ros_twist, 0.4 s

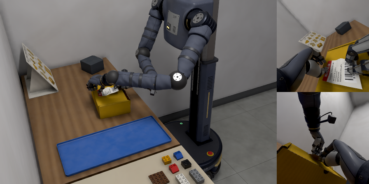R 509 68 902, 86 -28 -43, 41 -13 90, 0, tips 16 41 125, 22 51 126, 4 53 124, -13 46 120, -28 50 109. L 611 39 900, 13 -35 -93, -33 86 -38, 14, tips 16 -33 124, 21 -62 126, 4 -62 126, -12 -63 122, -28 -65 109. Base. Camera 941 1440 1733, -32 -79 -52, -91 41 -5

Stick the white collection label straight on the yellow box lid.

right_twist: {linear: {x: 0.001, y: -0.002, z: -0.002}, angular: {x: 0.00, y: 0.00, z: 0.00}}
right_gripper: {position: 0.000}
right_thumb: {thumb_x: 0.000, thumb_y: 0.000, thumb_z: 0.000}
right_index: {index_x: 0.000, index_y: 0.000, index_z: 0.000}
right_middle: {middle_x: 0.000, middle_y: 0.000, middle_z: 0.000}
right_ring: {ring_x: 0.000, ring_y: 0.000, ring_z: 0.000}
right_little: {little_x: 0.000, little_y: 0.000, little_z: 0.000}
left_twist: {linear: {x: -0.068, y: 0.007, z: 0.017}, angular: {x: 0.00, y: 0.00, z: 0.00}}
left_gripper: {position: 0.018}
left_thumb: {thumb_x: 0.001, thumb_y: 0.000, thumb_z: 0.000}
left_index: {index_x: 0.000, index_y: 0.000, index_z: 0.000}
left_middle: {middle_x: 0.000, middle_y: 0.000, middle_z: 0.000}
left_ring: {ring_x: 0.000, ring_y: 0.000, ring_z: 0.000}
left_little: {little_x: 0.000, little_y: 0.000, little_z: 0.000}
cmd_vel: {linear: {x: 0.000, y: 0.000}, angular: {z: 0.000}}
